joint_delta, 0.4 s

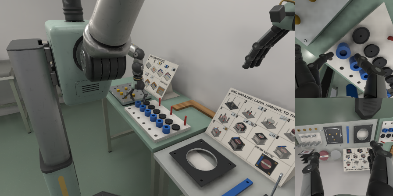R joints -3 145 -3 88 -84 55 2, 402 -538 499, 0 0 -100, 0 100 0, 126, tips 0 -75 145, 23 74 147, 0 74 147, -23 74 147. L joints 90 52 -115 114 -67 -10 -75, 436 267 53, 0 0 -100, 71 -71 0, 54, tips 0 37 145, 23 -102 129, 0 -35 147, -23 -102 129. Torso joints 847. Base. Camera -68 -729 622, 45 77 -45, 87 -50 1

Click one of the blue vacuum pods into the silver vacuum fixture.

L478496494483520485485495t500497500i500500500m500503500r500500500 B500500500
